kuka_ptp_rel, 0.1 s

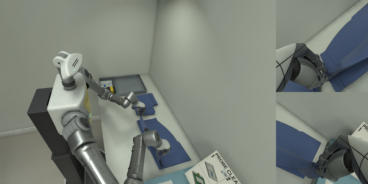R joints 41 75 -58 134 40 -71 73, 547 -292 249, -9 0 -100, 100 2 -9, 0, tips 18 47 134, 24 64 135, 6 63 136, -12 58 132. L joints 21 26 -44 123 9 -98 56, 531 130 145, -10 0 -100, -100 -2 10, 0, tips 18 -48 134, 25 -64 135, 7 -62 135, -11 -59 131. Torso joints 851. Base. Camera 232 -708 1159, 23 73 -65, 97 -25 6

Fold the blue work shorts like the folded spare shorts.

R: PTP_REL {A1 -0.82, A2 0.36, A3 -0.02, A4 0.92, A5 -0.80, A6 -0.05, A7 0.57}
R: GRIP(0.0)
L: PTP_REL {A1 -0.54, A2 0.04, A3 -0.25, A4 0.70, A5 -0.44, A6 -0.28, A7 0.13}
